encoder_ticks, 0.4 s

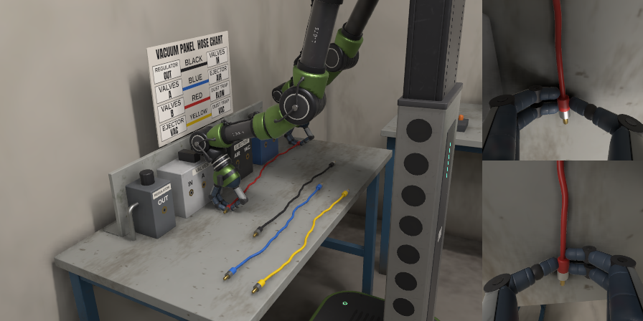R joints 19 22 43 -12 -103 -18, 460 -374 798, 1 0 -100, 100 0 1, 9, tips 0 -13 127, 12 12 130, -12 13 130. L joints 5 6 67 -3 -112 -5, 403 253 799, 1 0 -100, -100 -1 -1, 11, tips 0 17 128, 12 -12 131, -12 -11 131. Torso joints 788. Base. Camera -348 1298 1469, 51 -78 -37, -84 -53 -6
2263,2302,2541,1910,873,1846,9,0,-13,127,12,12,130,-12,13,130,2103,2115,2807,2014,777,1996,11,0,17,128,12,-12,131,-12,-11,131,788,0,0,2048

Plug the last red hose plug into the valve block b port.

2262,2305,2534,1911,876,1847,0,0,-7,125,12,7,127,-12,7,127,2103,2116,2797,2015,788,1996,0,0,10,125,12,-7,128,-12,-7,128,788,0,0,2048
